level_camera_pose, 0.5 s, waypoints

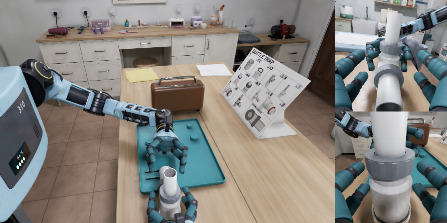R 2 505 344, -17 6 98, 99 1 17, 72, tips 19 -44 131, 19 43 131, -19 42 131, -19 -42 131. L -3 469 430, 6 0 -100, -99 -13 -6, 71, tips 19 44 131, 19 -44 131, -19 -44 131, -19 44 131. Base. Camera 608, 0 55 83, 100 1 0
R501626336483506598599501517072t500500500i500500500m500500500r500500500 L499617358506500400401487494071t500500500i500500500m500500500r500500500 B500500500

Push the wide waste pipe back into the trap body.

R500630333483500599599500517072t500501500i500501500m500501500r500498500 L499617358506500400401488494072
